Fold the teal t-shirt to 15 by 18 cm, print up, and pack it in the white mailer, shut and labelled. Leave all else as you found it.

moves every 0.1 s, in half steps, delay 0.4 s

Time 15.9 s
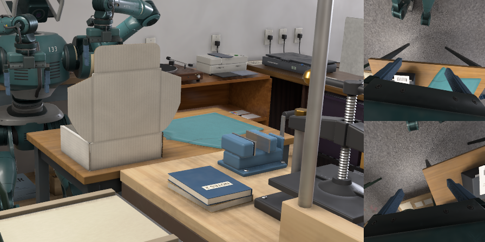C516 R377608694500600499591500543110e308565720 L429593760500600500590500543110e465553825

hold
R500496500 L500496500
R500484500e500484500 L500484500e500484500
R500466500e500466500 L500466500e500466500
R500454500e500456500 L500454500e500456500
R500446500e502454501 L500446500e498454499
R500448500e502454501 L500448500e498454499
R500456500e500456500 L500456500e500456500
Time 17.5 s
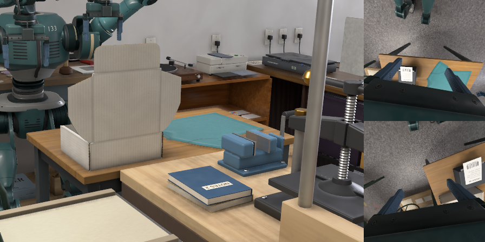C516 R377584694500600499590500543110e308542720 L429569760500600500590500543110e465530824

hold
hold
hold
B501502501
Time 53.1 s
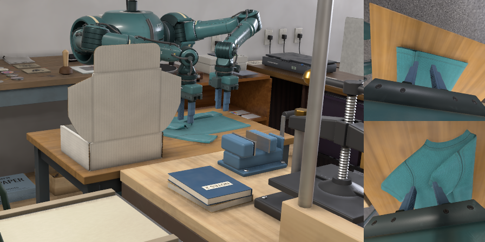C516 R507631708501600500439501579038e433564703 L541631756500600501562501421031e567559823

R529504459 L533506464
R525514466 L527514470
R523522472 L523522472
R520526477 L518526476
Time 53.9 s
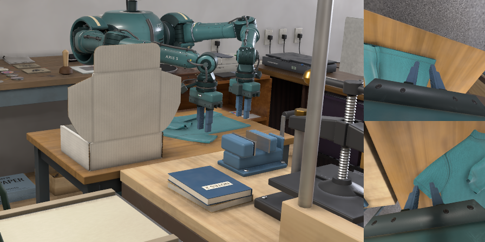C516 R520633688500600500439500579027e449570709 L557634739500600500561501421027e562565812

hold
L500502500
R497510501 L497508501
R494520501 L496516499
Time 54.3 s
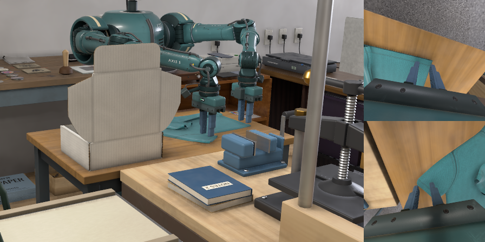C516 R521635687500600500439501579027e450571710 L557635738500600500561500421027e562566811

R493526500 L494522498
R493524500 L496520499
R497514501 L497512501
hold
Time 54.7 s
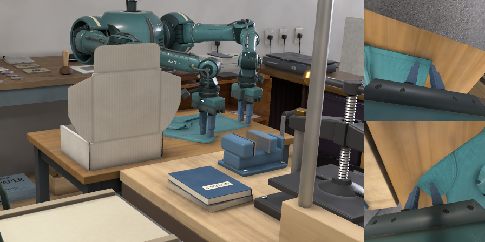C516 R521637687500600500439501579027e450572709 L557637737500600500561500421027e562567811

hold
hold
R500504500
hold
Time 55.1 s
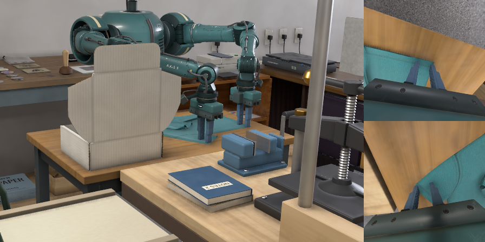C516 R520640687500600500439501579027e449573709 L557639737500600500562500421027e562568811

R500504500
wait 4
R500504500
R500506500500500500494 L498504499502500501495
R499506502 L497504501
R498504503500500500490 L496504502500500500490
R496504502500500500497 L498504503
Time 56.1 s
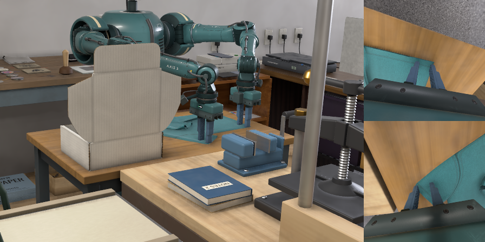C516 R520640687500600499439501579027e449574709 L557639737500600500562500421027e562568811

R496506502 L498506503500500500497
L498504503
R498504503500500500491 L498504503500500500497
R498504503502500501491 L498504503
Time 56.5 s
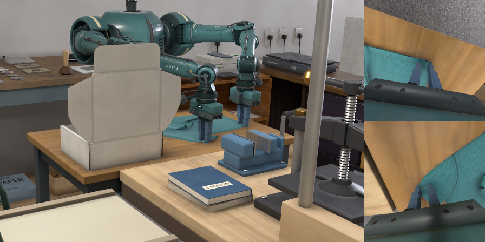C516 R520640687501600499439501579016e448574709 L556639738500600500562500421017e562568811

R496506502 L498504503500500500497
R496506502 L497504505
R495506504500500500495 L497504505500500500495e501492503
hold
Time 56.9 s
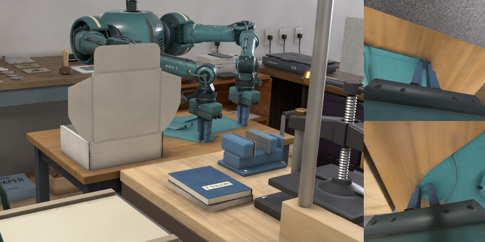C516 R519640688501600499439501579010e448573708 L556639738500600500561500421011e562567811

R496506502 L498504503
hold
hold
hold
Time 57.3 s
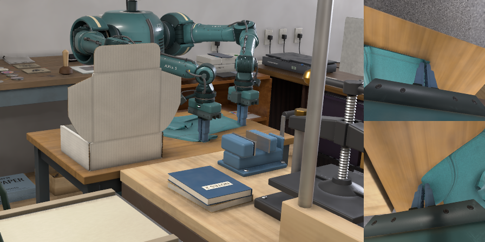C516 R519640689501600500439501579003e447573708 L555639739501600500561500421003e562566812

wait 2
R498498503497500501500 L499502502
R495492504 L498500503498500499500
R494486506497500498500e484480495 L498496503497500498500
R493480507496500495500 L498492503495500497500
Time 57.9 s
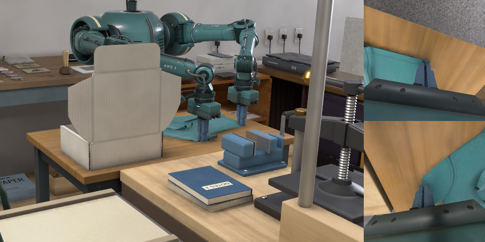C516 R518640689501600500439501579003e446573708 L555639739501600500561500421003e563566812

R491478511496500495500 L497490505495500497500
R490476512495500497500 L497490505495500497500
R489476517495500497500 L495490504493500496500
R486476517493500496500 L494490506493500496500
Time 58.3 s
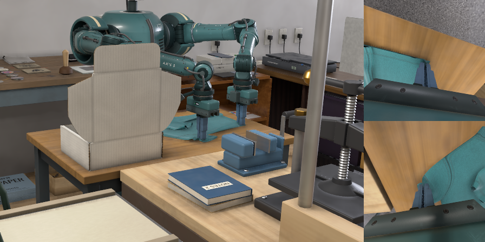C516 R517638690503600497439504579003e443570706 L554638740502600498561497421003e563565813

R482476520493500496500 L493490507494500494500
R481476521493500496500 L493490510494500494500
R479478525494500494500 L492488509493500496500
R478480526494500494500 L492490509493500496500
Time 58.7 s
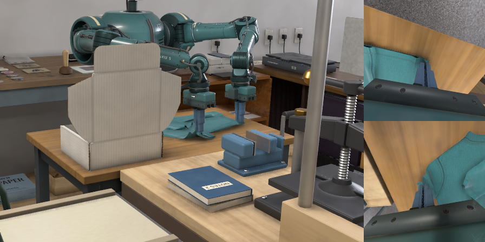C516 R515633694506600492439510579003e438566705 L553636741505600493561492421003e565563816

R477482528493500496500 L491492511492500495500
R476484530493500496500 L490492512492500495500
R474488533493500496500e475480498 L491492511493500496500
R474490533494500494500 L490494512494500494500
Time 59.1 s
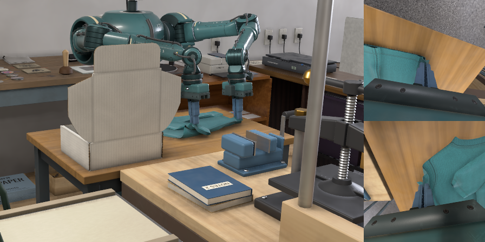C516 R511628699510599487440516578003e431562703 L552634743509599489561486422003e566560820

R474494533493500496500 L490498512493500493500
R474498533493500496500 L490498512492500495500e501486513
R475504531493500496500 L490498512492500495500
R473506530493500493500 L490500512492500495500
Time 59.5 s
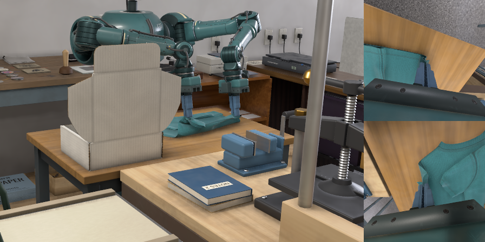C516 R505625706514597482441523577002e425558702 L550633746513598484560479423003e567558823

R476508530493500493500 L491502511494500494500
R477512528493500496500 L492504509494500494500
R479516525493500496500 L492504509493500496500
R481516521493500496500 L492506509493500496500
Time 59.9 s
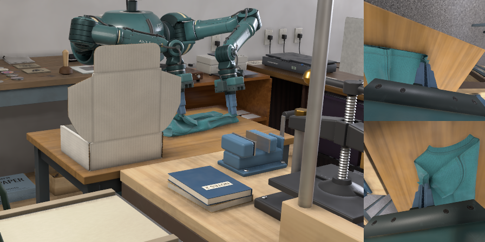C516 R500625713518596477442529576002e420558702 L548632748517596478559472425003e567556826

R484518521493500496500 L493506507493500496500
R485520519495500497500 L493508507493500496500
R487520516495500497500e503502499 L496508507494500494500
R490518512495500497500 L496508507494500494500
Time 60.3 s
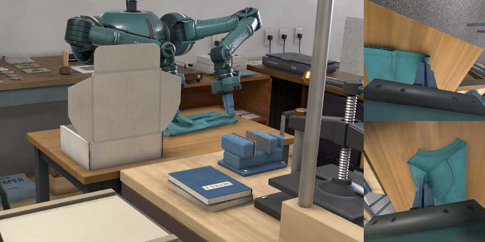C516 R496628718522594472443535574002e418558702 L546633751521594473558466426003e568556827

R491518511495500497500 L497506505495500497500
R492518509496500495500 L498506503495500497500
R495516508496500495500 L499506502
R496514507497500498500 L498506503498500496500
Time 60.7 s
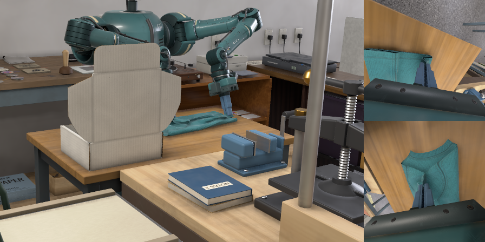C516 R493632722524592468444540573002e419559701 L545635752525592469557460428003e568556828

L499504502
R500502500498500499500 L500502500498500499500
R500500500
hold
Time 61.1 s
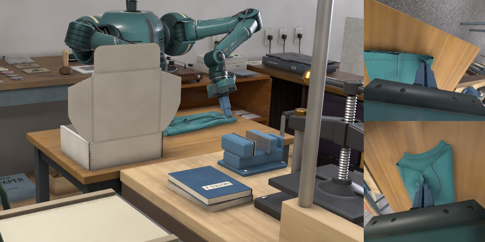C516 R492635724527590466445544571002e420561701 L544636753527591467556458429003e569557828

hold
R495500504
R492500509502500501506 L500500500502500501510
R492500509505500503500 L499502502505500503505
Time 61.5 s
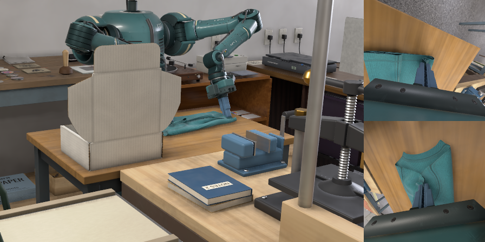C516 R491636724527590465446544571002e420562701 L544636753527590466556457429003e569557828

R496500507507500507508 L499500502508500505507
R498498503509500508500 L498500503509500508500
R498498503511500509506 L498498503509500508511
R497498505512500508500 L497498505511500509500
R497498505512500508500 L494498506511500509500
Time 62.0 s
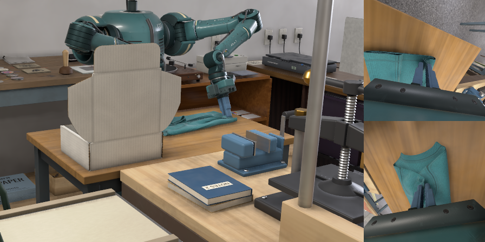C516 R490636726526591467445542572011e419562701 L544637753525591469556460428007e569557828

R495498508511500509500 L494498506512500508500
R492500512511500509504 L492500509512500508504e498494496
R489502517511500509500 L490500512511500509500e498494499
R485502519512500508500 L487500516511500509500
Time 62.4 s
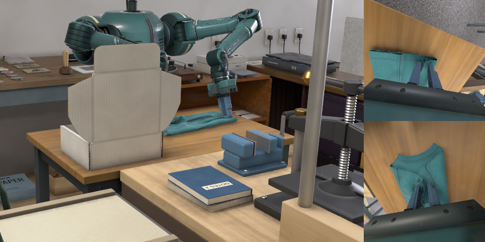C516 R489635727520595475442532575018e419561701 L544636754519595476559469425018e568557828

R485500519512500508500 L486500517511500509500
R485500519512500510504e500496500 L486500517512500510504
R487500516512500510500e502494501 L487500516512500510500
R491500511511500509500 L490500512512500508500
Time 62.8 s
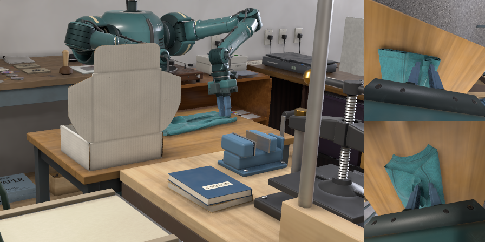C516 R488635729514597482441522577022e419561701 L542636756513598484560479423022e568556827

R492494505508500505500 L492494512508500505500
R496486499507500504500 L495486508507500504500
R497474493505500503500 L496472507505500503500
R499464490504500505500 L497462505503500502500
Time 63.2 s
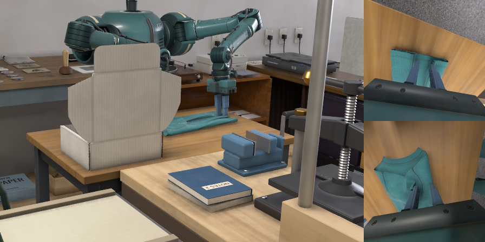C516 R485635733507599491440511579026e419561701 L539636760506600492562490422026e568557827

R502452487 L498452503502500504500
R503446485503500502500 L499446504505500503503
R506440480505500503500 L501438503505500503500e493470510
R506442480505500503500 L499440502505500503500
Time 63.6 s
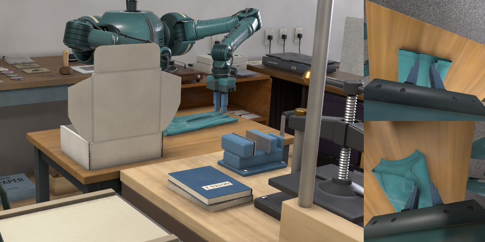C516 R484632732504600496439505579026e417559701 L538632761503600497562496421026e568555828

R503462488 L499462502
R501486496 L499486502
hold
hold
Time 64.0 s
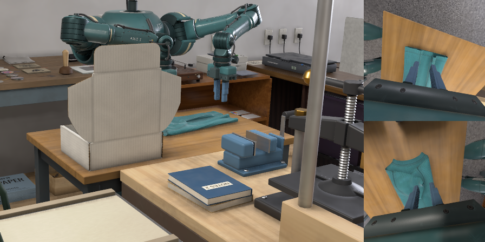C516 R484620729501600499439502579026e414555702 L537620762501600500562499421029e567550830

hold
hold
R541500496502484501500e540496505 L491500511499484502500
R583500494502470501503e577496510 L479500522497470501500
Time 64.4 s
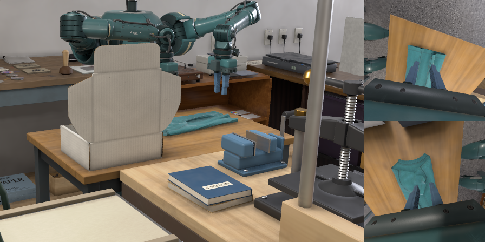C516 R485616728501600499439501579026e414555702 L537616762500600501562500421029e567549830

R599502495502464501500e587500513 L478502526497464501500
R593502496503464499500 L478500524497464501500
R588500497503464499500 L479500522497464501500
R585502498501462498500 L481502519497464501500
R580502502502462497500 L485502516497466501500e496486509
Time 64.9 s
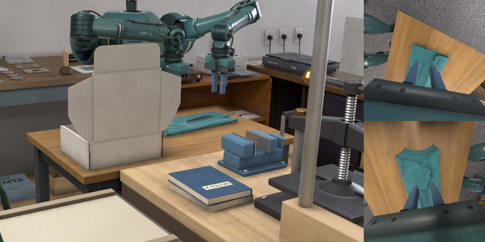C516 R498616726500600501426500568029e427554704 L534617766500600499575499433029e567548833

R574504503504464498500 L486502515499466502500
R569504504503464499500 L487502513499464502500
R565504506501464498500 L490504512497464501500
R559504512501464498500 L491504511498464499500
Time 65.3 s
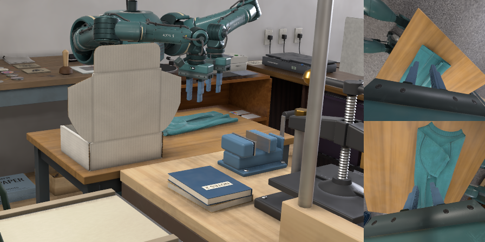C516 R516617726500600503411499545029e443557708 L530617770500600497589498455029e567546836

R553504513501464498500e553508537 L492504509497464501500
R548506514501464498500e548508536 L492506509499464502500
R544506517502464497503e539510532 L495506508499464502503
R539508521504464498500 L495506504497464501500
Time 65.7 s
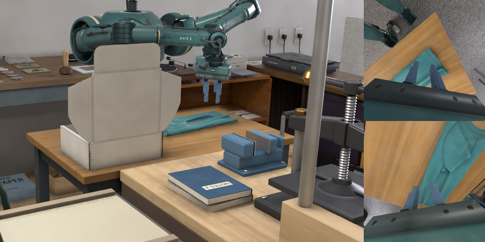C516 R530617727499600504402498520029e456561715 L528618773501600496598498481029e566544837

R534506522503464499500 L495506504497466501500e494488498
R528508523501464498500 L498508503497466501500
R524508522501466498500 L498508503497464501500
R520510525503466499500 L498510503498464499500
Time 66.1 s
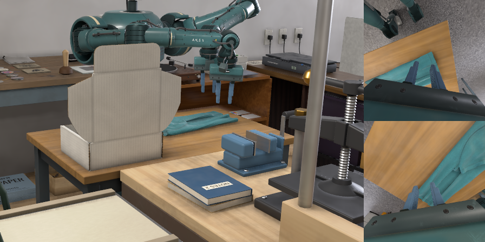C516 R539619730498600506400499493032e466563723 L526619774502600494600498508032e566543837

R516508527503464499500 L499510502498464499500
R511510526501464498500 L498510499497466501500
R507512526501464498500 L500510500497464501500e494494494
R504512527503464499500 L500510500499464502500e494492494
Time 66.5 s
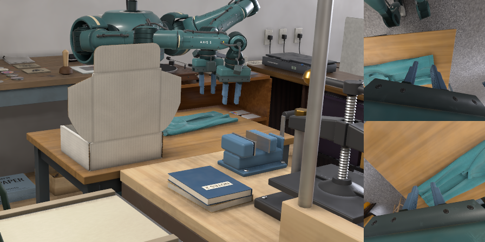C516 R545620735496600507405499467032e472566729 L526621775504600493594498534032e565541837

R503512525502468501500 L501512498499468502500e495496492
R503522525502480501500 L506522494497480501500
R501534524 L512534489
R499546528e503518502 L518544480
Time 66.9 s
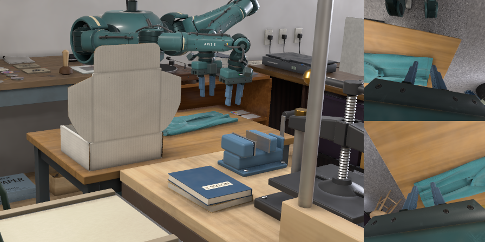C516 R547623741495600507418500443032e475568732 L526623775506600493582499558032e564540835

R495548530e498512499 L521548475
R496532521e498508499 L514534485
Re498504499 L503512495500500500500
L500500500
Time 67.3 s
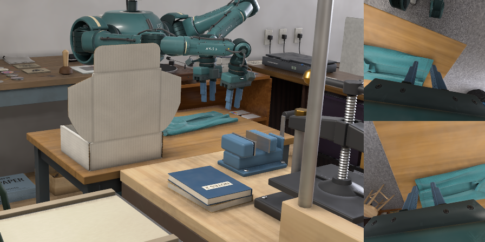C516 R547629747494600507423500436032e476571734 L528630773506600492576500565032e565543832

hold
R500502500
R498512499 L502510501
R496522499 L502518501
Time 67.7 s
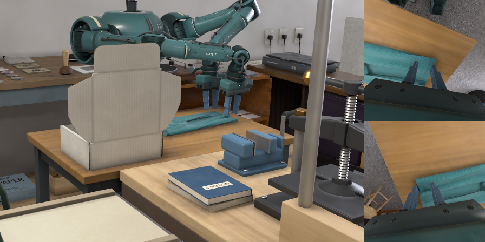C516 R546634749494600507423500436032e476572734 L530634771506600493576500565032e565545830

R494528498 L502524501
R494526498 L502522501
R496516499 L500512500
R500506500 L500504500
hold
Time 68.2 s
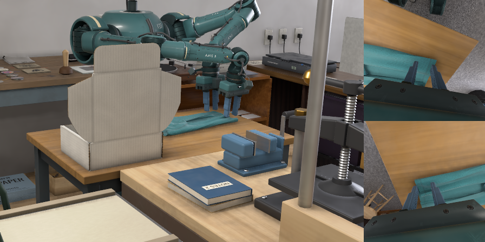C516 R546637749494600507423500436032e476574733 L530636771506600493576500565032e565547829

hold
R500504500 L500502500
R500508500 L500504500
hold
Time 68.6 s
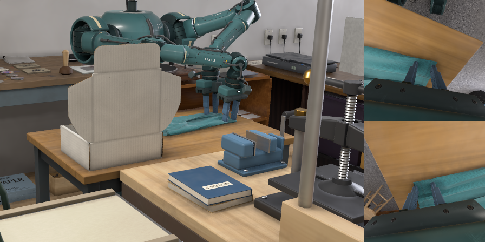C516 R545639749494600507423500436032e475575733 L530639771506600493576500565032e566548828

hold
hold
R498506499500500500495 L499502497500500500495
R498506496500500500490 L498502496500500500490
R496506495500500500490 L498502496502500501490
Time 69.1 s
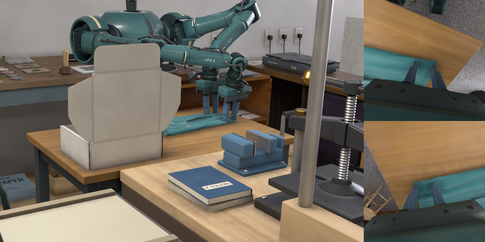C516 R545640749494600507423500436032e475576733 L530639771507600493576500565032e566548828

R495506497500500500497 L497502498502500501497
R495506497 L496502495500500500500
R496506495499500502494 L496502495500500500495
R494506494 L496502495
R493506496499500502497 L498502496500500500496
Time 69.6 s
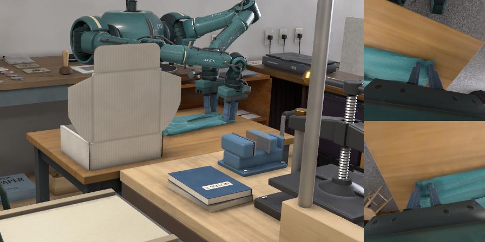C516 R545640749495600507423501436020e475576731 L530639770506600493576500565020e565548827

R494506494 L496502495
R496506495502500501494 L496502495499500502494
R494506494502500501494 L496502495499500502494
R495506497 L496502495
